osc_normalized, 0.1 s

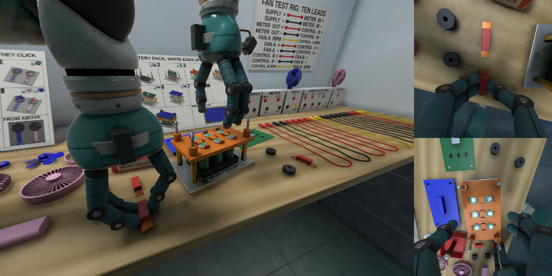R 465 -55 132, 0 0 -100, -89 -45 0, 87, tips 0 -54 146, 12 51 146, -12 51 146. L 346 71 23, 0 0 -100, 46 -89 0, 10, tips 0 14 146, 12 -12 147, -12 -13 147. Head -6 25. Camera 195 -9 201, 90 -9 -42, -10 -99 0

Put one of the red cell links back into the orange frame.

[-0.007, -0.100, 0.022, -0.002, -0.004, -0.167, -0.06, 0.000, 0.000, 0.000, 0.000, -0.035, 0.000, 0.000, -0.035, 0.000, 0.014, -0.010, 0.114, 0.000, 0.000, 0.000, 1.00, 0.000, -0.026, -0.010, 0.000, 0.021, -0.010, 0.000, 0.015, -0.005, 0.000, 0.000]
